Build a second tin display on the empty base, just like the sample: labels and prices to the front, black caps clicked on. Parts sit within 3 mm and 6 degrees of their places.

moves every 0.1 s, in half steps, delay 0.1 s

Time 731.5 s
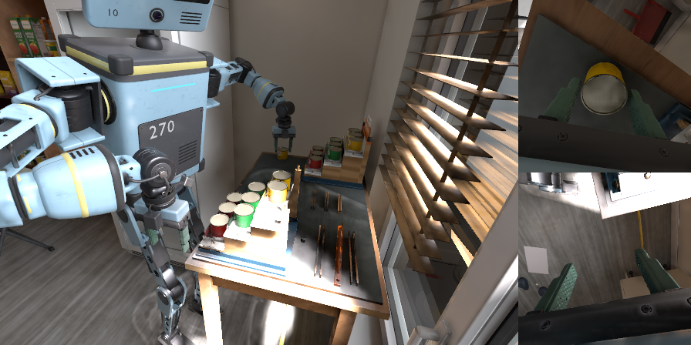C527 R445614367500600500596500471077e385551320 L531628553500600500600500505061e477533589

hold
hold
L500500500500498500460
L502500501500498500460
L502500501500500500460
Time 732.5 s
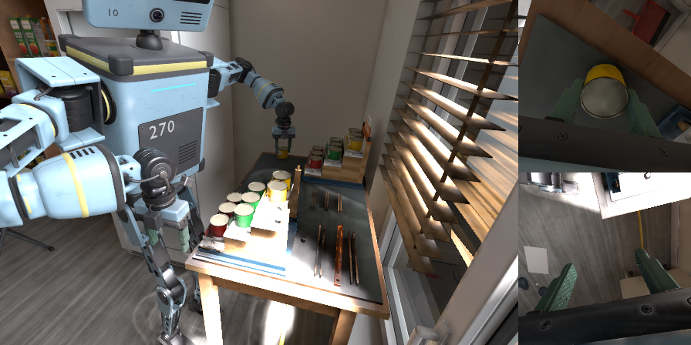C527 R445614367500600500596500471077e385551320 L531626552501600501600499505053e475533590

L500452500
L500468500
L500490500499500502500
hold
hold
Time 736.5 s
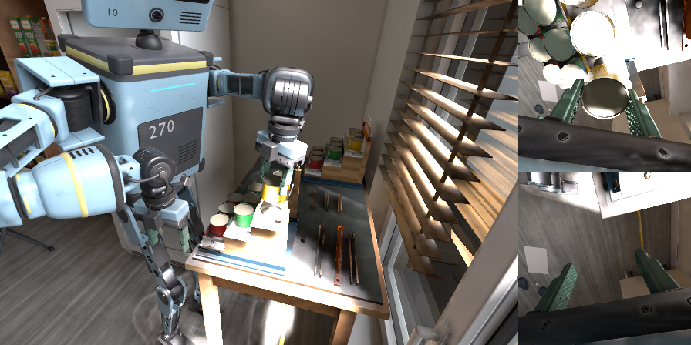C527 R445614367500600500596500471077e385551320 L509584383490600503569509428053e513535458

L502538501
L500528500
L500518500
L503510499499500497500
L504508499499500496500
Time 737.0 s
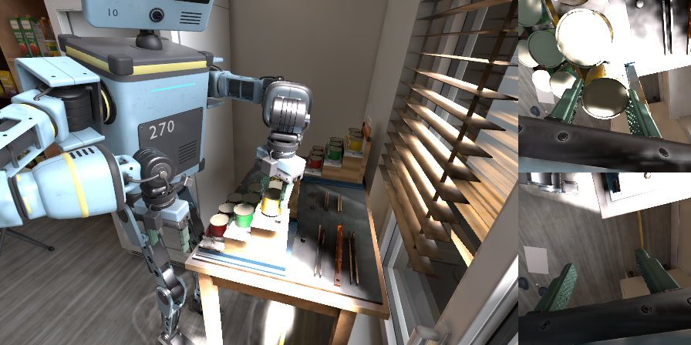C527 R445614367500600500596500471077e385551320 L509590383492600502569507428053e514539459

L502508501498500493500
L497508501497500491500
L497510501496500488500e506494506
L496510501497500491500e504492506
L496504501
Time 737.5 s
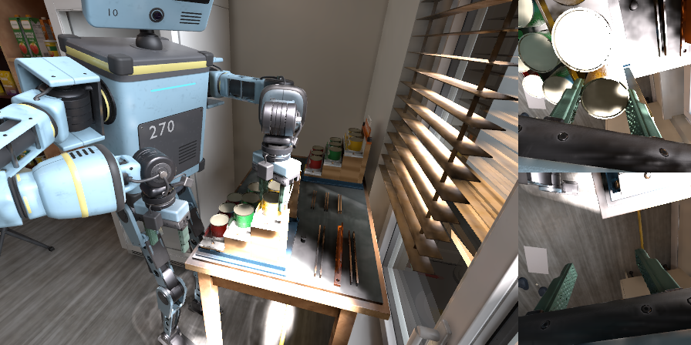C527 R445614367500600500596500471077e385550320 L509592383500600500569500428053e515538460

hold
L498502499500500500500
hold
L500502500500500500510
L500502500500500500508
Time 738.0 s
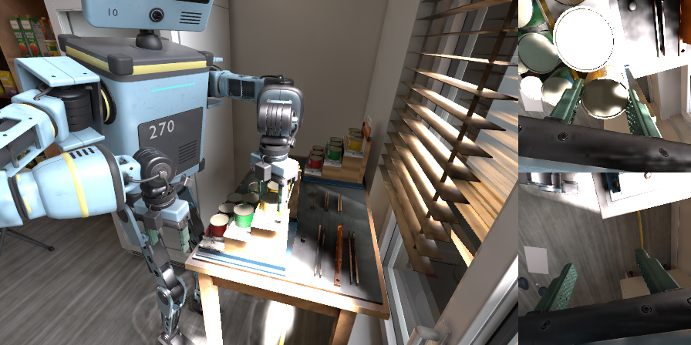C527 R445614367500600500596500471077e385551320 L508593383501600500569499428062e515538460

hold
hold
L500494500
L500466500
L501440503
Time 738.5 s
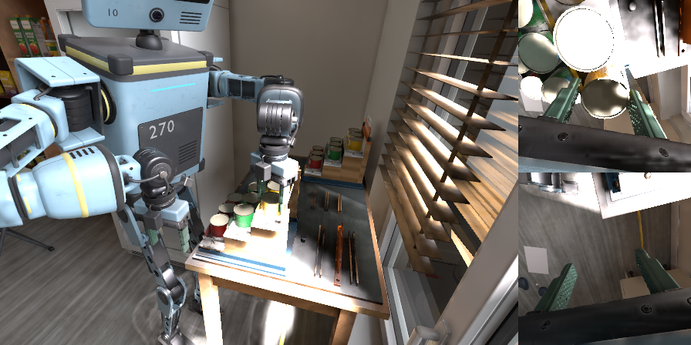C527 R445614367500600500596500471077e385551320 L508590383501600500569499428061e515536460

L504448512
L512474527
L527486551
L538486574500500500460
L545486591500500500460e546492589
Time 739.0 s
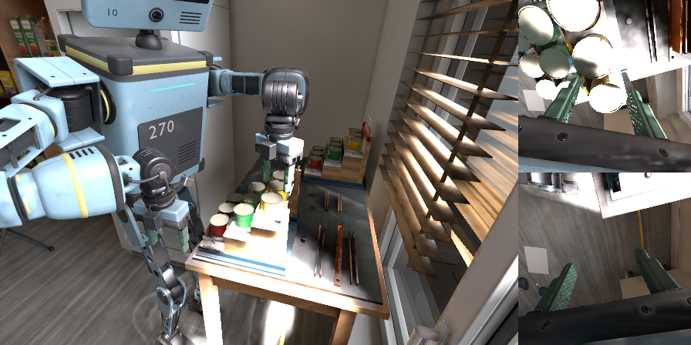C527 R445614367500600500596500471077e385551320 L514581394501600500569499428059e521533470

L547486600502498501460e543490597
L546484602e537492599
L543484603e530496601
L545482599e521494600
L541490592499502502500e514498591
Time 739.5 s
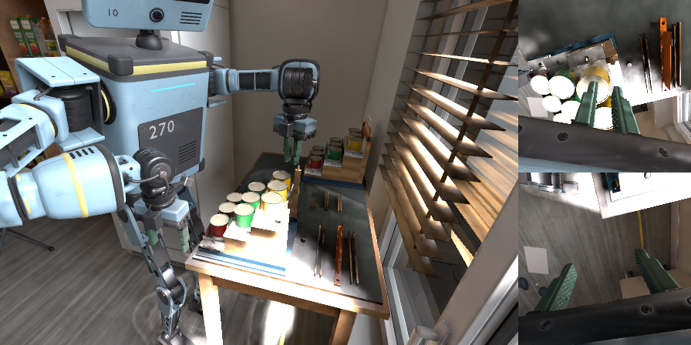C527 R445614367500600500596500471077e385550320 L526577421501600500570499429019e531531497

L531494572
L521496549
L511500525
L504500508
hold
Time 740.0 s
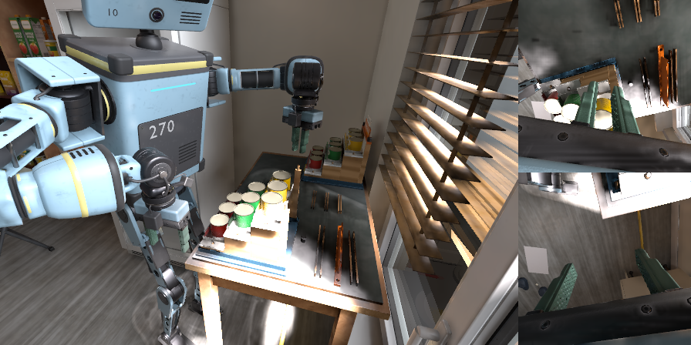C527 R445614367500600500596500471077e385550320 L531576433500600499569500428019e532531509

hold
hold
B500499493
B499496479
B499494464
B498492452
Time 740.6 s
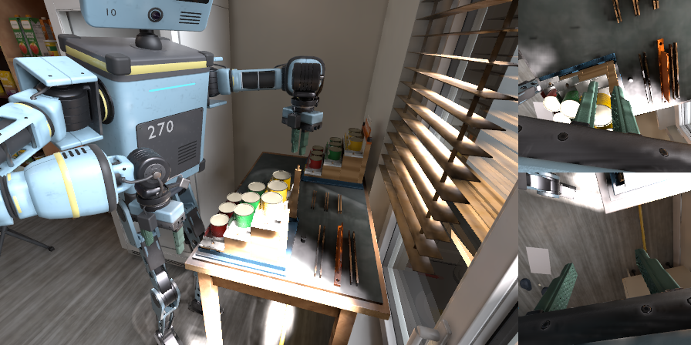C527 R439614364500600500594500466077e376550321 L528576425500600500565500424019e533531501

B497490441
B497488433
B497488428
B497488427
B497488428
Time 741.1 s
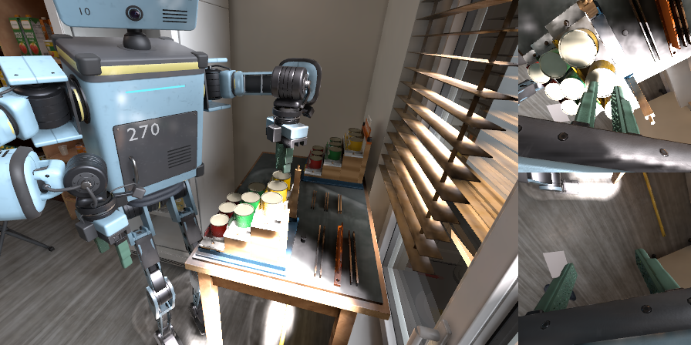C527 R410614356500600500583500444077e338550330 L511576393500600500544500410019e535531465

B497489433
B497490440
B498491450
B499494463
B499496478
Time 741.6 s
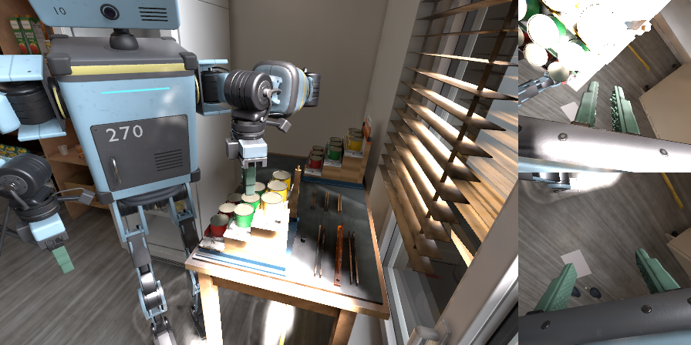C527 R384614355500600500569500428077e309550345 L491576370500600500525500403019e530531436

B500499491
L502500501500500500500
hold
hold
hold
